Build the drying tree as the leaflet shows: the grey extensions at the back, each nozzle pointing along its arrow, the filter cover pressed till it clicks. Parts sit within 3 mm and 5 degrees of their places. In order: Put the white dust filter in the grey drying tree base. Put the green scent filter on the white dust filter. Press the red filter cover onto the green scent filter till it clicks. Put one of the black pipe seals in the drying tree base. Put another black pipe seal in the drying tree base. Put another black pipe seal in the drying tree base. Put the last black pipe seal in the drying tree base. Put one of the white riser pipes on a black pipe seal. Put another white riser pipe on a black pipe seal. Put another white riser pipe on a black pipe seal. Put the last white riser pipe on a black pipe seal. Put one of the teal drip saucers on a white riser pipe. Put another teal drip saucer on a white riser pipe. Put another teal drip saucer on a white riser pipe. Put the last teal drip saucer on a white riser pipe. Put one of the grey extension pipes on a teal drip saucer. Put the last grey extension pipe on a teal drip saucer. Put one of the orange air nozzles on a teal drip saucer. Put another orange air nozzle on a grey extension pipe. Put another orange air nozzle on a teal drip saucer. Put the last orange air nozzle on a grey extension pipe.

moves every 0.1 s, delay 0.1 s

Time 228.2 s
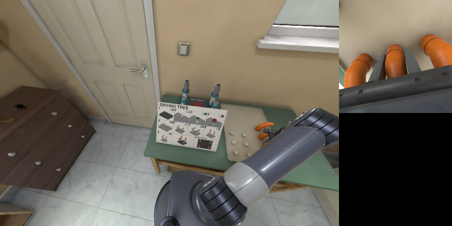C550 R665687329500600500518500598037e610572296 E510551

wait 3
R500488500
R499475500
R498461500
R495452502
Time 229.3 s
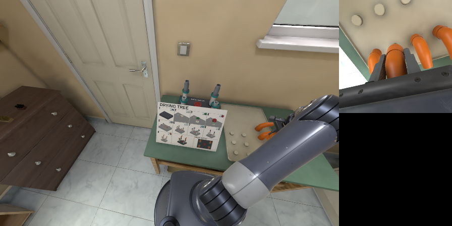C550 R657660333500600500527500596037e599556293 E510551

R457475524500515501500
R456479525500515500500
R454482526500516500500
R454483526500518501500
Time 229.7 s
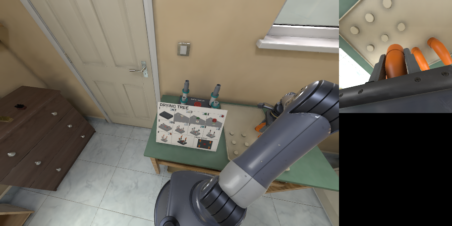C550 R639649345500600500549500587037e587547295 E510551

R455485525500518501500
R454486525500518500500
R453486526501519500500
R454486526501520501500
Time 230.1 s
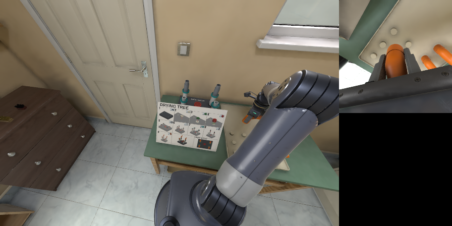C550 R619643356500600500571500571037e575542297 E510551

R454486526500520501500
R454485527500520500500
R454485526500519500500
R454486525500519501500
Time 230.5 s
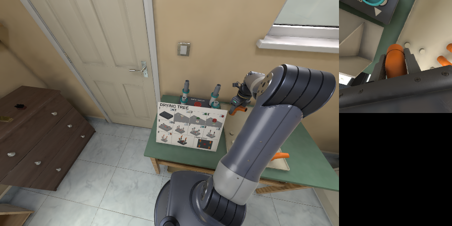C550 R598637368501600500589500546037e565540300 E510551

R455486525501519501500
R455486526501519500500
R455486526500518500500
R455486526500517501500
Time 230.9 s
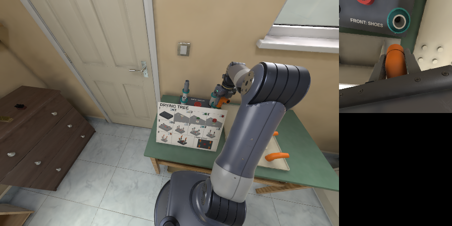C550 R578631380501600500598499519037e557540303 E510551

R455487525500517501500
R454488526500516501500
R453493527501515500500
R454499526501513500500
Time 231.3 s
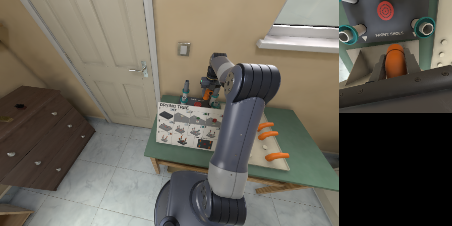C551 R558626392500600500600500494037e549543310 E510551

R461509522500511501500
R471517516500509501500
R483520509
R493517503501501500500
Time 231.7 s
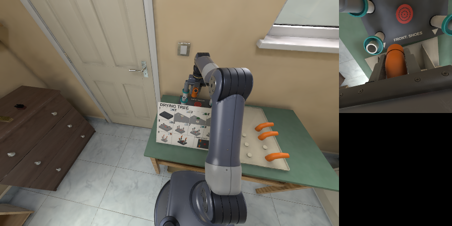C551 R542631401500600500598500479037e543550318 E510551

R499510500
hold
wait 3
R501499498
R502499498
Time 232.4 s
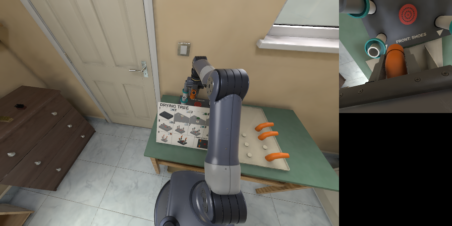C551 R542635402500600500598500479037e542552320 E510551

hold
hold
hold
R491500502
R480501505
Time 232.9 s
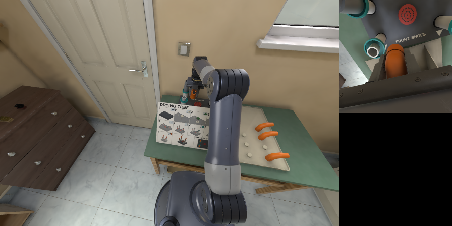C551 R542635402500600500598500479037e542552320 E510551

R473503507
R473505508
R479505506
R487505503
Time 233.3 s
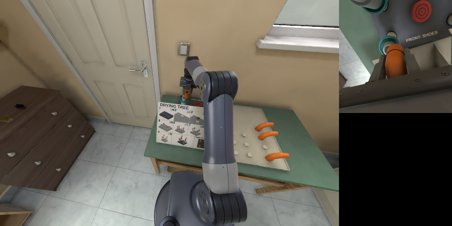C551 R530637406500600500598500479037e537555323 E510551

R494504501
R499504500
R501506499
R501508499
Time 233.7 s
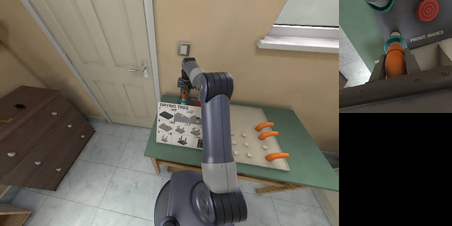C551 R528639406500600500598500479037e535557324 E510551

R501511499
R501512499
R500510499
R500507498
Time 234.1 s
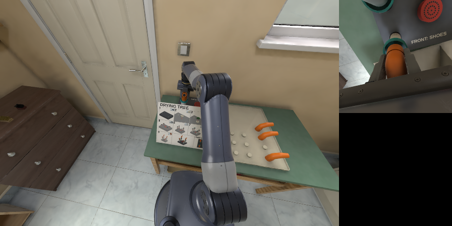C551 R528645406500600500598500479037e535559326 E510551

R501504498
hold
R501500499
hold
R500500499500501500514
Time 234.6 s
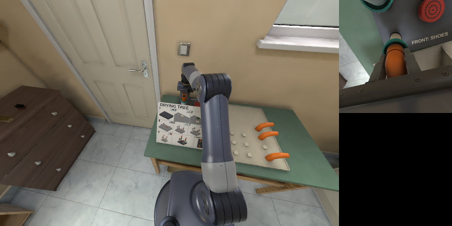C551 R528646406500600500598500479037e535559326 E510551

R501500499500501500513
hold
hold
hold
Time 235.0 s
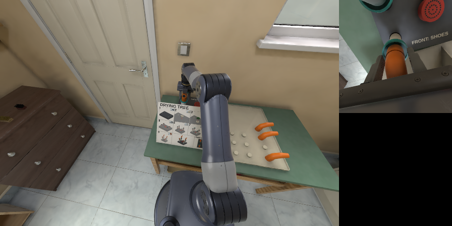C551 R528646406500600500597500478050e535559326 E510551

hold
R500488499
R500475499
R500460498
R501451499
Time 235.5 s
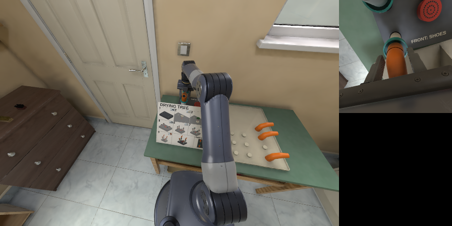C551 R528641406500600500598500478050e535558325 E510551

R501447498
R504447497500500500505
R512456491501502500500
R522466484501505500497
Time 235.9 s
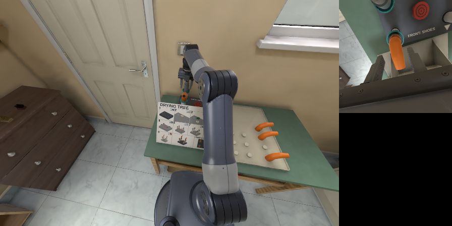C551 R528619406500600500598500478055e536553321 E510551

R533480475502508499500
R542491470502510499500
R545501468503511499500
R545507469503512499500
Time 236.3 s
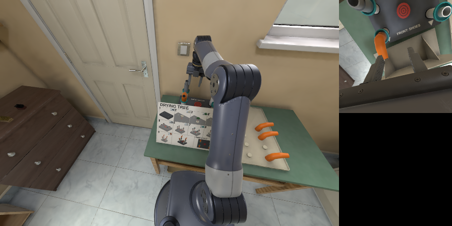C550 R542610397501600503594500467052e541543310 E510551

R545510468503513498500
R545512468503514498500
R543514469503515498500
R544514469503515497500
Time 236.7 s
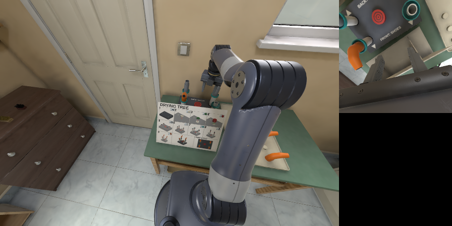C550 R561614383504600508586500450052e547535297 E510551

R545514469503515497500
R545514468503516497500
R544514469503517497500
R544514469503517496500
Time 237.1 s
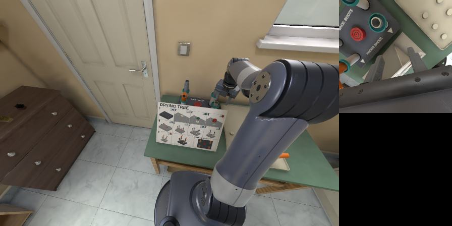C550 R580621370510599511572500431052e552531288 E510551

R544514469503516496500
R544514469503516496500
R544514468502517495500
R544514468501517495500
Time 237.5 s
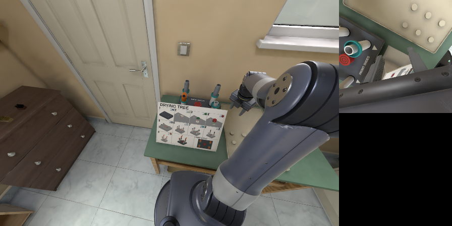C550 R600627356518598512552501415052e555529282 E510551

R545514468501516495500
R545514469502516496500
R544514469501516496500
R544514469501515495500
